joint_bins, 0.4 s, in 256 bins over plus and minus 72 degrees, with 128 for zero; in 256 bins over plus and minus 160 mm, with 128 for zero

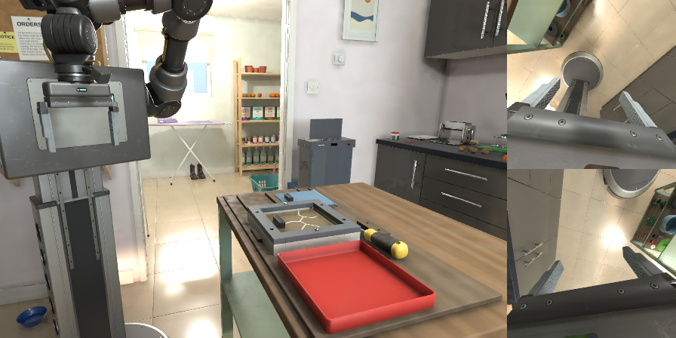R joints -11 132 13 112 -71 37 127, 392 -497 1152, 0 0 -100, 0 100 0, 110. L joints 131 -6 -90 115 -66 34 -141, 311 -55 1126, 0 0 -100, 0 -100 0, 110. Torso joints 730. Base. Camera 989 -243 1216, -68 69 -23, 71 70 0

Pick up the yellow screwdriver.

128 128 128 128 128 128 128 255 128 128 128 128 128 128 128 255 128 179 128 127
